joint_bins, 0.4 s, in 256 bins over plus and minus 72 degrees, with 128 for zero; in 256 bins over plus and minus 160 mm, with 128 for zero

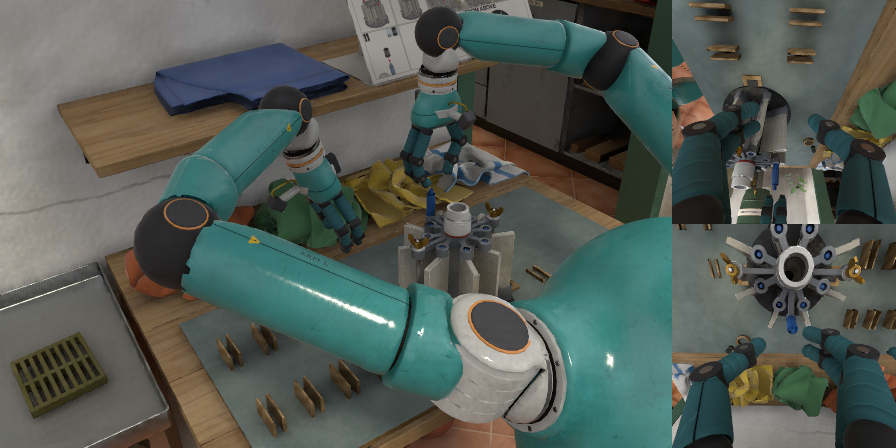R joints 134 47 -70 88 111 -103 -19, 483 -29 256, 1 0 -100, -6 100 0, 40, tips 0 -29 146, 12 28 146, -12 28 147. L joints 133 79 -88 105 -57 78 52, 490 161 207, 0 -30 -95, 100 -1 1, 53, tips 0 36 145, 12 -35 147, -12 -35 147. Torso joints 381. Base. Camera -257 574 753, 74 -41 -53, -51 -86 -6

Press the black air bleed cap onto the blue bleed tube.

123 136 132 133 121 126 96 82 128 128 128 128 128 128 128 128 128 128 128 128 128 128 128 128 108 128 128 128 128 128 128 128 128 128 128 128 128 128
